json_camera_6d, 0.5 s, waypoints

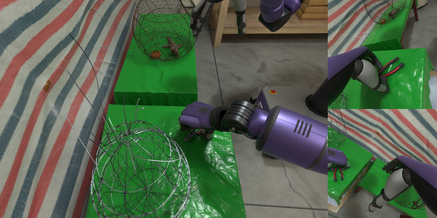R 242 -348 809, 5 64 77, -100 -3 9, 168, tips 26 -18 216, 37 182 218, 7 183 219, -22 184 213, -49 181 180. L 162 103 888, 1 61 79, 65 60 -47, 19, tips 29 -50 196, 29 -115 197, 11 -76 121, -17 -72 107, -37 -70 98. Camera 762, -5 -64 -77
{"right": {"position": [0.242, -0.348, 0.809], "rotation": [-0.075, 0.768, -0.636, -0.996, -0.026, 0.086], "gripper": 0.168, "thumb": [0.026, -0.018, 0.216], "index": [0.037, 0.182, 0.218], "middle": [0.007, 0.183, 0.219], "ring": [-0.022, 0.184, 0.213], "little": [-0.049, 0.181, 0.180]}, "left": {"position": [0.162, 0.103, 0.888], "rotation": [0.761, -0.520, 0.388, 0.648, 0.598, -0.472], "gripper": 0.019, "thumb": [0.029, -0.050, 0.196], "index": [0.029, -0.115, 0.197], "middle": [0.011, -0.076, 0.121], "ring": [-0.017, -0.072, 0.107], "little": [-0.037, -0.070, 0.098]}}

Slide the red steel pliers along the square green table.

{"right": {"position": [0.242, -0.348, 0.808], "rotation": [-0.075, 0.768, -0.636, -0.996, -0.027, 0.085], "gripper": 0.168, "thumb": [0.026, -0.018, 0.216], "index": [0.037, 0.182, 0.218], "middle": [0.007, 0.183, 0.219], "ring": [-0.022, 0.184, 0.213], "little": [-0.049, 0.181, 0.180]}, "left": {"position": [0.166, 0.105, 0.887], "rotation": [0.765, -0.520, 0.379, 0.643, 0.591, -0.486], "gripper": 0.016, "thumb": [0.029, -0.052, 0.195], "index": [0.029, -0.113, 0.197], "middle": [0.011, -0.076, 0.121], "ring": [-0.017, -0.072, 0.107], "little": [-0.037, -0.070, 0.098]}}
